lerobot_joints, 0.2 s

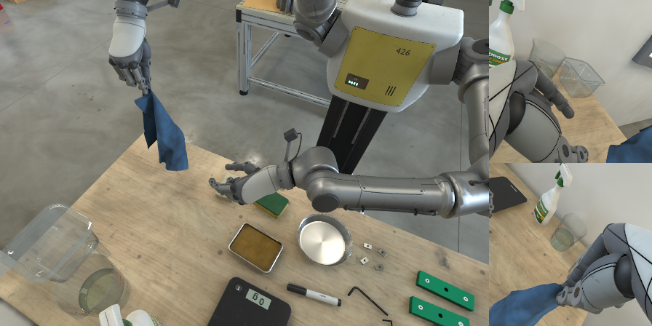R joints 136 26 127 85 -101 -75 -89, 573 -497 342, 0 -1 -100, 97 26 0, 0, tips 17 44 136, 18 58 136, 7 48 68, -11 47 60. L joints 84 25 -74 78 -108 20 -90, 633 -262 206, -21 -87 -45, -97 22 1, 24, tips 14 -23 134, 17 -79 136, 7 -47 80, -11 -43 71. Torso joints 737. Camera 948 -49 759, -54 -26 -80, -44 90 1
{"right_j1.pos": 135.8, "right_j2.pos": 26.0, "right_j3.pos": 127.4, "right_j4.pos": 84.9, "right_j5.pos": -101.2, "right_j6.pos": -74.9, "right_j7.pos": -89.2, "right_grip.pos": 0, "right_thumb_x.pos": 17.3, "right_thumb_y.pos": 44.1, "right_thumb_z.pos": 135.5, "right_index_x.pos": 17.6, "right_index_y.pos": 58.4, "right_index_z.pos": 136.4, "right_middle_x.pos": 6.7, "right_middle_y.pos": 48.3, "right_middle_z.pos": 67.5, "right_ring_x.pos": -11.1, "right_ring_y.pos": 46.7, "right_ring_z.pos": 60.1, "left_j1.pos": 83.7, "left_j2.pos": 25.3, "left_j3.pos": -73.5, "left_j4.pos": 77.9, "left_j5.pos": -108.1, "left_j6.pos": 20.0, "left_j7.pos": -90.5, "left_grip.pos": 23, "left_thumb_x.pos": 14.0, "left_thumb_y.pos": -22.7, "left_thumb_z.pos": 134.2, "left_index_x.pos": 16.5, "left_index_y.pos": -78.7, "left_index_z.pos": 135.6, "left_middle_x.pos": 6.9, "left_middle_y.pos": -46.9, "left_middle_z.pos": 80.1, "left_ring_x.pos": -11.0, "left_ring_y.pos": -43.2, "left_ring_z.pos": 71.5, "t1.pos": 736.8}

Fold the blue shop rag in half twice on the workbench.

{"right_j1.pos": 134.7, "right_j2.pos": 27.4, "right_j3.pos": 127.6, "right_j4.pos": 82.1, "right_j5.pos": -101.5, "right_j6.pos": -81.0, "right_j7.pos": -95.0, "right_grip.pos": 0, "right_thumb_x.pos": 22.3, "right_thumb_y.pos": 82.0, "right_thumb_z.pos": 116.4, "right_index_x.pos": 25.4, "right_index_y.pos": 19.9, "right_index_z.pos": 115.8, "right_middle_x.pos": 6.7, "right_middle_y.pos": 48.2, "right_middle_z.pos": 67.9, "right_ring_x.pos": -11.0, "right_ring_y.pos": 46.1, "right_ring_z.pos": 60.1, "left_j1.pos": 81.7, "left_j2.pos": 20.4, "left_j3.pos": -74.9, "left_j4.pos": 70.4, "left_j5.pos": -96.5, "left_j6.pos": 12.0, "left_j7.pos": -102.2, "left_grip.pos": 23, "left_thumb_x.pos": 13.8, "left_thumb_y.pos": -23.1, "left_thumb_z.pos": 134.2, "left_index_x.pos": 16.4, "left_index_y.pos": -78.7, "left_index_z.pos": 135.6, "left_middle_x.pos": 6.8, "left_middle_y.pos": -46.8, "left_middle_z.pos": 80.1, "left_ring_x.pos": -11.0, "left_ring_y.pos": -43.2, "left_ring_z.pos": 71.6, "t1.pos": 736.7}
